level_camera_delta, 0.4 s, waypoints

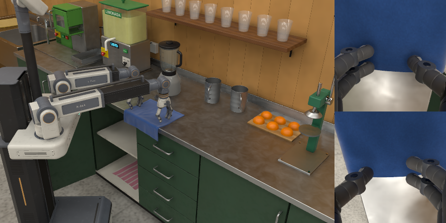R -9 1133 1940, 2 100 2, 72 -3 70, 40, tips 0 -30 146, 12 27 147, -12 27 147. L -203 1154 2140, 1 100 0, -72 1 -70, 40, tips 0 30 145, 12 -28 147, -12 -27 146. Camera 2073, 0 49 87, 100 -1 0

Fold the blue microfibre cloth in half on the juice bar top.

R504522502499500501501t500500500i500501500m500501500 L499502500499500500502t500501500i500500500m500500500
